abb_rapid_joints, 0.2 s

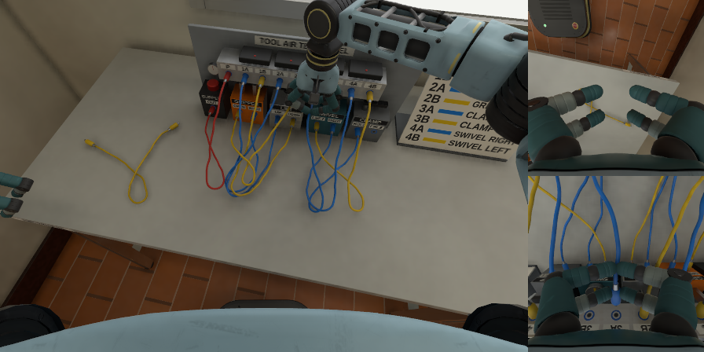R joints 91 23 -98 71 92 -83 -30, 563 -110 160, 2 -1 -100, 21 98 -1, 0, tips 19 -6 108, 19 7 107, -19 11 107, -19 -12 107. L joints 94 111 -94 126 89 -91 -75, 304 453 191, 0 0 -100, 0 100 0, 28, tips 19 22 109, 19 -22 109, -19 -22 109, -19 22 109. Torso joints 748. Base. Head 0 60. Camera 121 2 612, 50 0 -86, 0 -100 0
T_ROB_R: MoveAbsJ [91.0,22.6,-98.0,70.9,92.2,-82.6,-29.7], vmax, fine, tool0;
T_ROB_R: g_MoveTo 0.0;
T_ROB_R: Set_thumb [18.6,-6.0,108.0];
T_ROB_R: Set_index [18.6,7.4,107.4];
T_ROB_R: Set_middle [-18.6,11.3,107.3];
T_ROB_R: Set_ring [-18.6,-11.9,107.0];
T_ROB_L: MoveAbsJ [94.4,110.8,-94.1,125.8,88.6,-90.6,-75.1], vmax, fine, tool0;
T_ROB_L: g_MoveTo 28.3;
T_ROB_L: Set_thumb [18.5,22.3,109.1];
T_ROB_L: Set_index [18.6,-22.2,109.0];
T_ROB_L: Set_middle [-18.6,-21.9,108.8];
T_ROB_L: Set_ring [-18.6,22.0,109.2];
Set_torso [748.2];
Set_base [0.0,0.0,0.0];
Set_head [-0.1,59.6];

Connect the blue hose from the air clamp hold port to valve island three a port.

T_ROB_R: MoveAbsJ [90.5,21.1,-97.7,67.2,91.9,-82.2,-31.8], vmax, fine, tool0;
T_ROB_R: Set_thumb [18.7,2.6,101.2];
T_ROB_R: Set_index [18.6,-5.2,97.1];
T_ROB_R: Set_middle [-18.6,-0.9,97.4];
T_ROB_R: Set_ring [-18.6,0.9,97.3];
T_ROB_L: MoveAbsJ [94.3,110.8,-94.2,125.7,88.6,-90.6,-75.2], vmax, fine, tool0;
T_ROB_L: g_MoveTo 28.7;
T_ROB_L: Set_thumb [18.6,22.4,109.0];
T_ROB_L: Set_index [18.6,-21.7,109.1];
T_ROB_L: Set_middle [-18.6,-21.8,109.0];
T_ROB_L: Set_ring [-18.6,22.0,108.9];
Set_base [-0.1,0.0,0.0];
